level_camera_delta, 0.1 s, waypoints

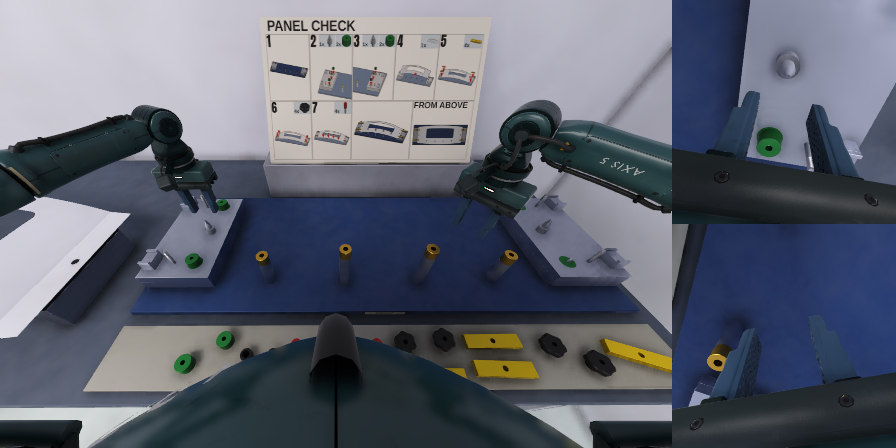R 287 345 332, 1 100 0, -65 1 76, 42. L -337 382 432, 0 100 0, -100 0 0, 42. Base. Head 0 46. Camera 493, 0 72 70, 100 0 0

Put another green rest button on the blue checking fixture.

R385500467500504501500 L500500500500500500500 B500500500 E501498
